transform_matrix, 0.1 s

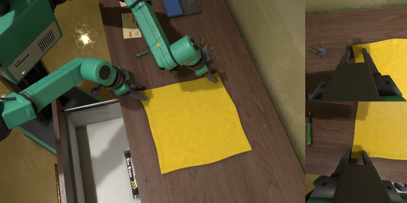R 494 87 280, 37 40 -84, 73 -68 0, 40. L 670 278 279, 37 40 -84, 73 -69 0, 40. Camera 760 -291 1163, -22 37 -90, 85 52 1
right matrix: 0.572 0.730 0.374 0.494 0.611 -0.684 0.400 0.087 0.547 -0.001 -0.837 0.280; gripper: 0.040
left matrix: 0.577 0.726 0.374 0.670 0.607 -0.687 0.398 0.278 0.546 -0.003 -0.838 0.279; gripper: 0.040

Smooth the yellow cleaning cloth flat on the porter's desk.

right matrix: 0.573 0.729 0.374 0.493 0.610 -0.684 0.400 0.086 0.547 -0.001 -0.837 0.278
left matrix: 0.577 0.726 0.375 0.670 0.607 -0.688 0.398 0.278 0.547 -0.002 -0.837 0.277
